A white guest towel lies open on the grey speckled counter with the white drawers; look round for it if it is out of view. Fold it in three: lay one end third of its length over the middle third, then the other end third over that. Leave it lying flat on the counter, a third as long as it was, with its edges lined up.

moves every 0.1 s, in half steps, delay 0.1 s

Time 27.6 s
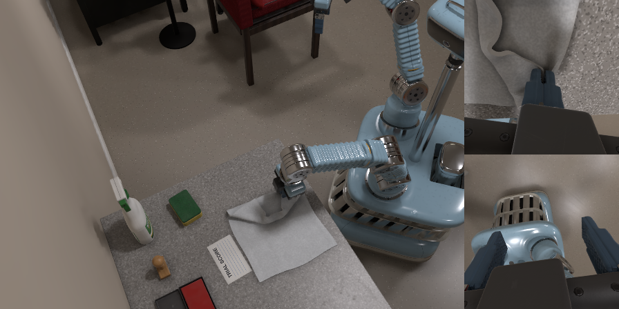C557 R551810591497600501533500594094e620793583 L506816417488598513461483591002e579797435

hold
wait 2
L503486502499496502500
L505474503502490501500
L508468507503484502500
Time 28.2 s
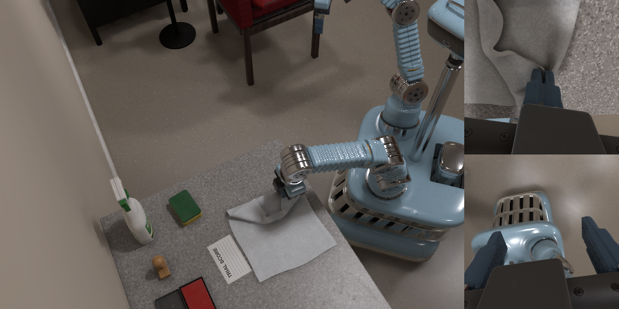C557 R551810591497600501533500594094e620793583 L506815416488598513460483590002e579797435

L509470505505482503500
L511472504507482504500
L512470502507480504500
L516472504509480505500
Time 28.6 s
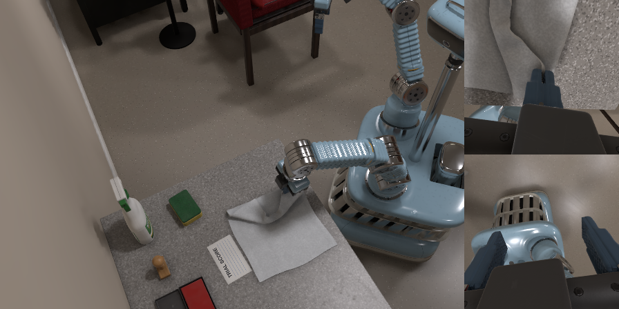C557 R551810591497600501533500594094e620793583 L508810417484598514451480585002e579797435

L519472504508478507500
L520478502509478508500
L516484500509478508500
L515490497511478509500
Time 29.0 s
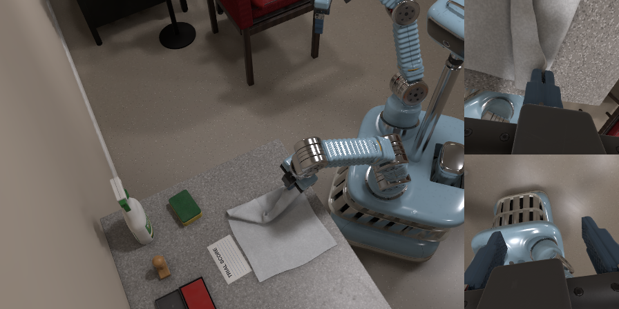C557 R551810591497600501533500594094e619793583 L511806418479596517441474576002e583795435

L517494494513480510500
L520498489514480512500
L521498484514480512500
L523498481513480514500
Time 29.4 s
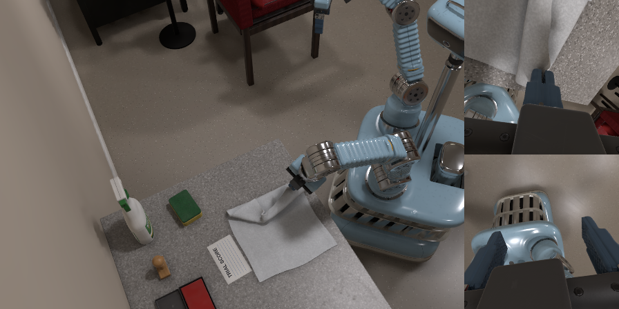C557 R551810591497600501533500594094e619793583 L514805416471593521434464566002e590794436

L521498480513482514500
L520498477513484514500
L517498478514484515500
L516500477512484516500
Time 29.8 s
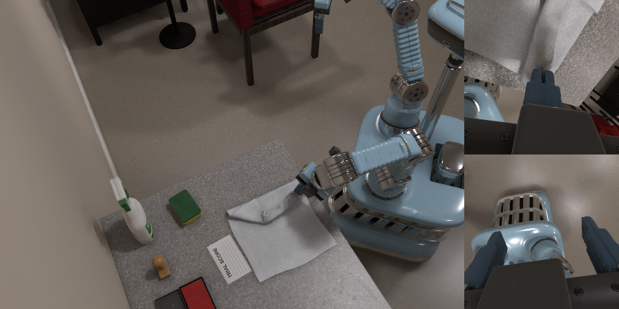C557 R551810591497600501533500594094e619793583 L518806412459587525430452552002e601792438

L516504479512484516500
L515508481510486515500
L513514482511488513500
L511518481511488513500
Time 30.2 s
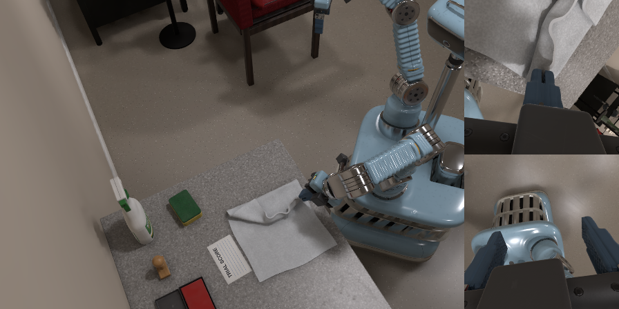C557 R551810591497600501533500594094e619793583 L520807408448581527431441542002e608792439

L511522481510488515500
L514524480510490515500
L513524482508490514500
L510516487
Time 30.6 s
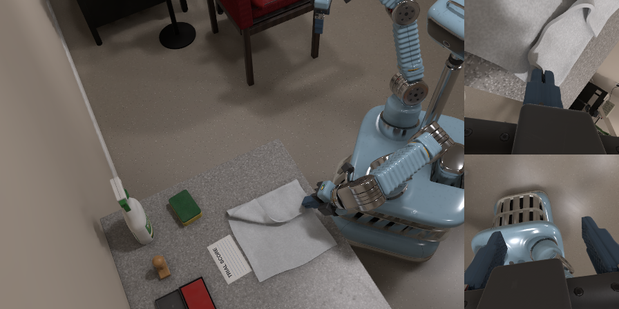C557 R551810591497600501533500594094e619793583 L522812404439574528434432532002e614792441

hold
hold
hold
L503500499501498503500
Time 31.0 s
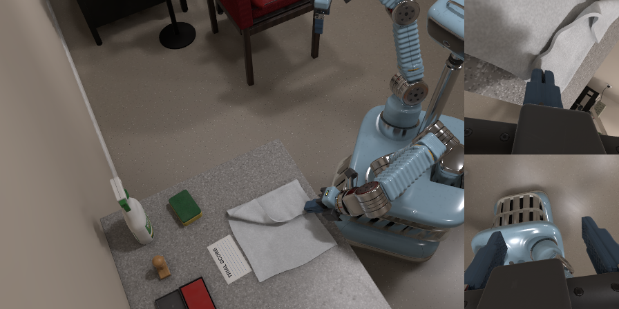C557 R551810591497600501533500594094e619793583 L523814403436572528435430530002e615792441

L504502498502496504500
L505504499503494506500
L505502499
hold
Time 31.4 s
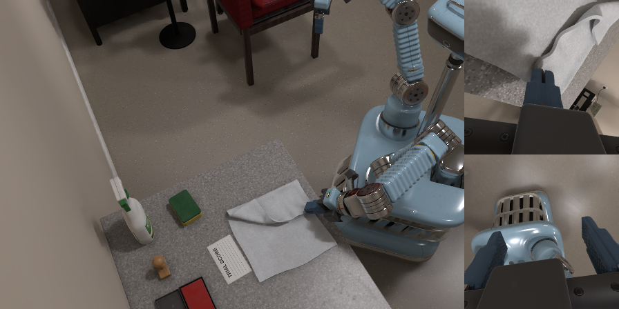C557 R551810591497600501533500594094e619793583 L523815403434570528436428528002e617792441

L503498499502498501500
hold
hold
hold
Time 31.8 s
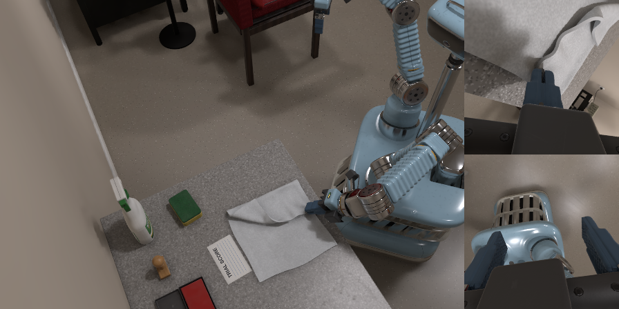C557 R551810591497600501533500594094e619793583 L523815402433569527436428526002e618792442

L503498499499500502515
L503496499499500502507
hold
hold
L502496501500500500497
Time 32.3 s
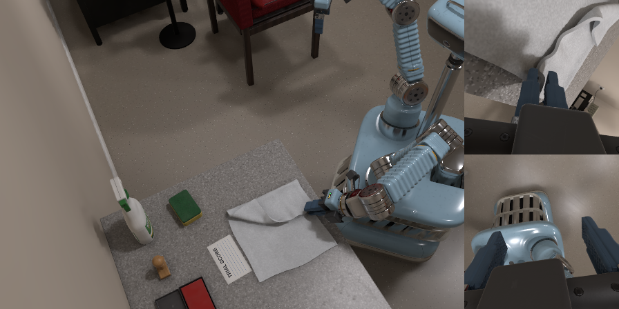C557 R551810591497600501533500594094e619793583 L523815402433569527437427527009e618792442

hold
L504496500500500500512
L508494498
L512490495500502500511
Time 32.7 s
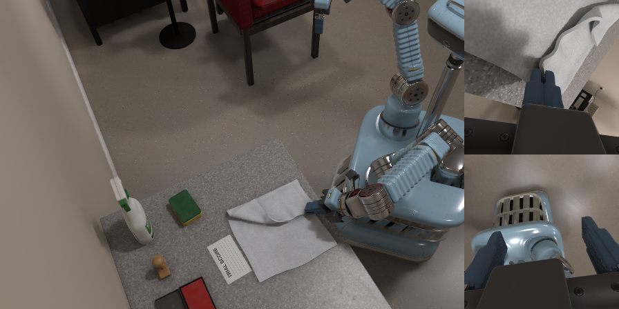C557 R551810591497600501533500594094e619793583 L523815402433569527436428527009e618792442

L515486495499502497500
L519482495498504496500
L523480492499504495500
L520482493498506496500
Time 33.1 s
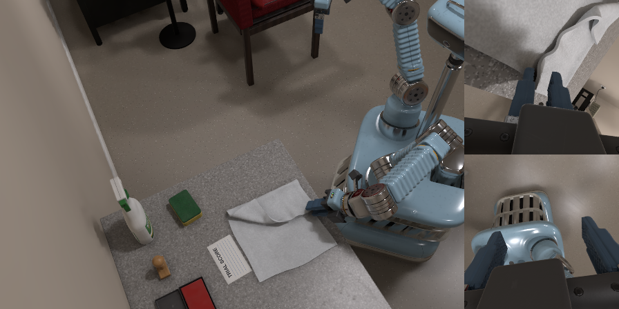C557 R551810591497600501533500594094e619793583 L526813401434570528436429528020e618792441

L514488496499504497500
L506492501498502499505
L503496502500500500500
L502496501
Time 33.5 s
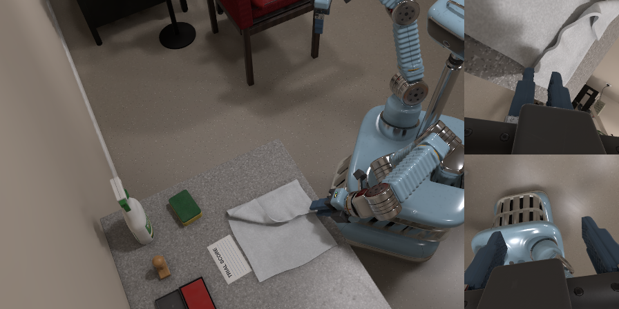C557 R551810591497600501533500594094e619793583 L528812400436572528435430530025e617792441

L502498501500500500497
L502496501500500500500
hold
L503496499
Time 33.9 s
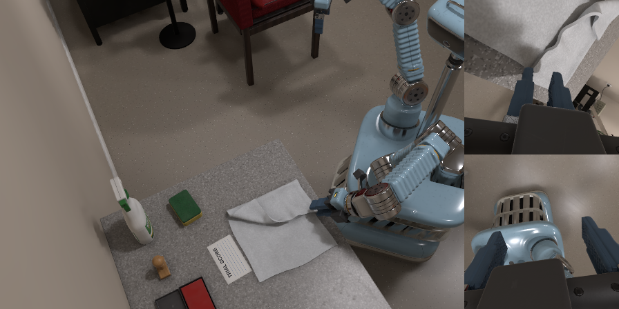C557 R551810591497600501533500594094e619793583 L528812401436572528435430530022e617792441

hold
hold
L500486500496504495503
L497476501491510492505
L496472500486514488500
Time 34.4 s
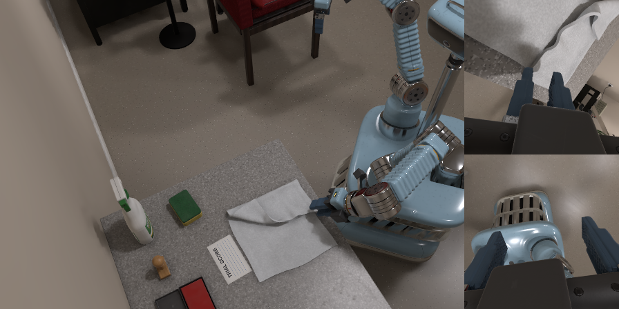C557 R551810591497600501533500594094e619793583 L528810400438573528434432532027e616792441

L495476501486516488500
L495478501484516488500
L492482502483518490503
L487486502483520490500
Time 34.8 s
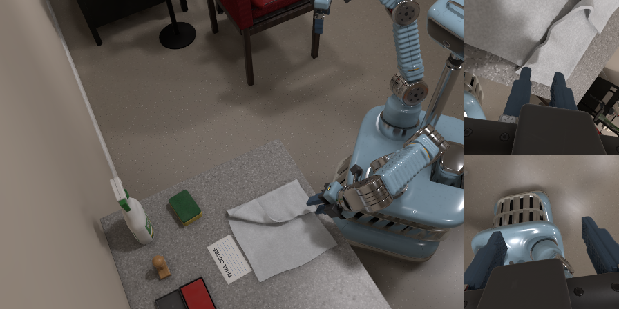C557 R551810591497600501533500594094e619793583 L526806400448581526434442547030e607792438

L483490502484522491500
L477490503483524493500
L475492507481524494500
L470492508480526495500
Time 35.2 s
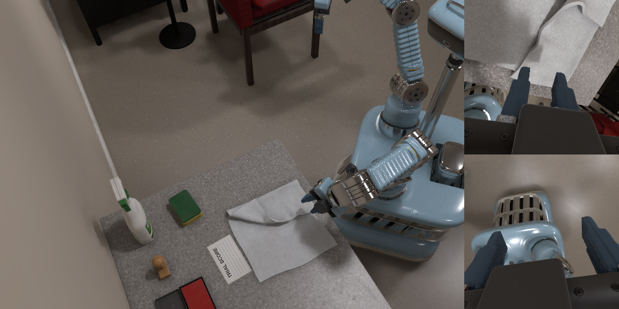C557 R551810591497600501533500594094e619793583 L521804401456587524439452563030e598793435

L466494508480528495503
L461494508479530497500
L457496510480532498500
L459494511479530500500
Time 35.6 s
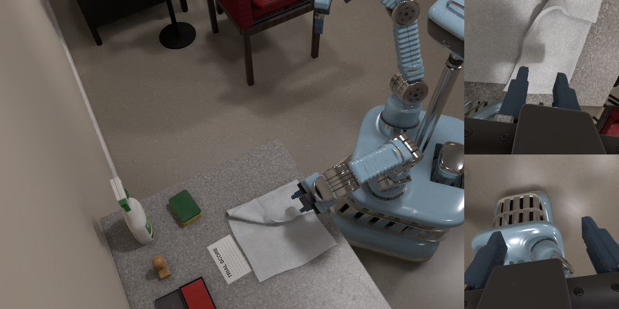C557 R551810591497600501533500594094e619793583 L515804402462590520450462577033e590794434

L459494511481530501500
L461494512481528501500
L461496512483528502504
L464498511483528502500
